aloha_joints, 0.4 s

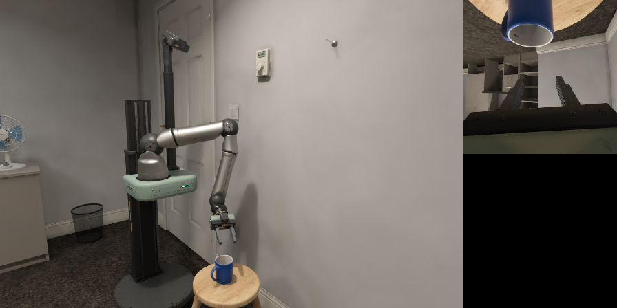R joints -60 73 -13 123 64 -52 18, 442 152 628, 80 -33 -51, 34 94 -7, 53. Torso joints 461. Base. Camera 1318 -518 1202, -77 61 -17, 62 79 0
[-1.051, 1.268, -0.233, 2.155, 1.116, -0.914, 0.314, 0.48, 0.461, 0.000, 0.000, 0.000]

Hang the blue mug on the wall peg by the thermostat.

[-1.047, 1.313, -0.199, 2.129, 1.124, -0.913, 0.349, 1.00, 0.461, 0.000, 0.000, 0.000]
